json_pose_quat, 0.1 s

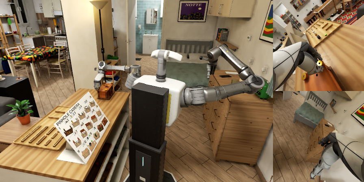R 546 -238 327, 0 0 -100, 100 0 0, 104, tips 9 -10 133, 25 112 135, 7 113 135, -11 113 131. L 222 713 119, 0 0 -100, 98 22 0, 18, tips 16 -34 135, 26 -67 136, 7 -68 136, -11 -43 71. Base. Camera -930 -368 808, 79 44 -42, 49 -87 0
{"right": {"position": [0.546, -0.238, 0.327], "rotation": [0.000, -0.707, -0.707, 0.001], "gripper": 0.104, "thumb": [0.009, -0.010, 0.133], "index": [0.025, 0.112, 0.135], "middle": [0.007, 0.113, 0.135], "ring": [-0.011, 0.113, 0.131]}, "left": {"position": [0.222, 0.713, 0.119], "rotation": [0.002, 0.626, 0.780, 0.001], "gripper": 0.018, "thumb": [0.016, -0.034, 0.135], "index": [0.026, -0.067, 0.136], "middle": [0.007, -0.068, 0.136], "ring": [-0.011, -0.043, 0.071]}, "base": [0.000, 0.000, 0.000]}

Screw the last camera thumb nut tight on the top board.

{"left": {"position": [0.223, 0.713, 0.119], "rotation": [0.002, 0.691, 0.723, 0.000], "gripper": 0.004, "thumb": [0.016, -0.040, 0.133], "index": [0.025, -0.065, 0.135], "middle": [0.006, -0.064, 0.134], "ring": [-0.011, -0.043, 0.069]}}
